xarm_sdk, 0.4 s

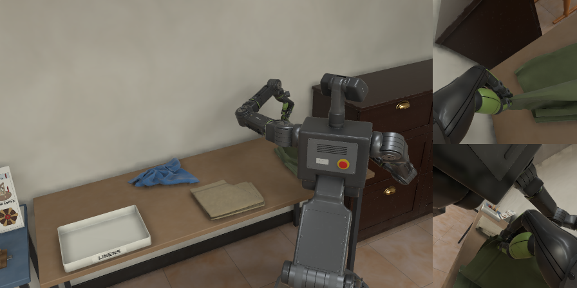R 209 87 146, -48 49 -73, -51 52 69, 0, tips 15 39 125, 22 54 127, 1 51 127, -13 47 122, -28 49 109. L 553 337 210, -11 9 -99, -78 61 15, 0, tips 14 -38 125, 22 -50 126, 5 -51 126, -13 -47 122, -28 -49 109. Base. Camera -1586 -162 1166, 81 36 -45, 38 -92 -6
right.set_servo_cartesian([208.5, 87.2, 146.4, 136.6, 0.0, -135.4])
right.set_gripper_position(0)
right.move_thumb(15.2, 39.0, 124.9)
right.move_index(22.4, 54.1, 126.7)
right.move_middle(1.1, 51.2, 126.7)
right.move_ring(-12.7, 47.0, 121.5)
right.move_little(-27.7, 48.8, 109.3)
left.set_servo_cartesian([553.3, 337.1, 210.5, 171.6, 0.1, -128.2])
left.set_gripper_position(0)
left.move_thumb(13.6, -38.4, 125.3)
left.move_index(22.1, -50.4, 125.7)
left.move_middle(5.3, -51.1, 126.3)
left.move_ring(-12.6, -47.2, 121.7)
left.move_little(-27.9, -49.0, 109.4)
base.move(0.0, 0.0, 0.0)

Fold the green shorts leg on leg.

right.set_servo_cartesian([185.5, 107.4, 162.2, 138.1, -0.1, -135.4])
right.move_thumb(19.6, 73.8, 107.3)
right.move_index(18.9, 31.8, 117.0)
right.move_middle(4.6, 39.7, 120.1)
right.move_ring(-12.5, 47.3, 122.0)
right.move_little(-27.6, 49.5, 109.2)
left.set_servo_cartesian([520.3, 370.6, 236.7, 174.6, 0.2, -128.2])
left.move_thumb(19.2, -74.6, 107.5)
left.move_index(18.6, -30.5, 116.7)
left.move_middle(4.8, -41.1, 121.2)
left.move_ring(-12.6, -47.9, 121.6)
left.move_little(-27.7, -49.7, 109.4)
base.move(0.1, -0.1, 0.0)
